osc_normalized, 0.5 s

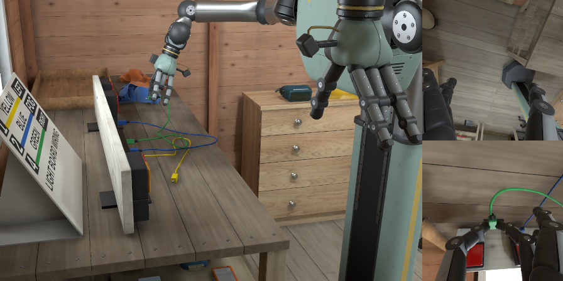R 385 -627 99, 45 3 -89, -1 100 2, 7, tips 0 -13 144, 23 78 145, 0 12 146, -23 84 143. L 435 468 326, 0 0 -100, 0 -100 0, 126, tips 0 76 145, 23 -101 130, 0 -74 147, -23 -101 130. Base. Camera 889 1013 541, -38 -86 -34, -92 40 1

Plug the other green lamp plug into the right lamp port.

[0.264, -0.405, -0.222, 0.001, -0.001, -0.183, 1.00, 0.000, 0.000, 0.000, 0.000, 0.000, 0.000, 0.000, 0.000, 0.000, 0.000, 0.000, 0.000, 0.002, -0.002, 0.000, 0.000, 0.000, 0.000, -1.00, 0.000, 0.000, 0.000, 0.000, 0.000, 0.000, 0.000, 0.000, 0.000, 0.000, 0.000, 0.000, 0.000, 0.000, 0.000]
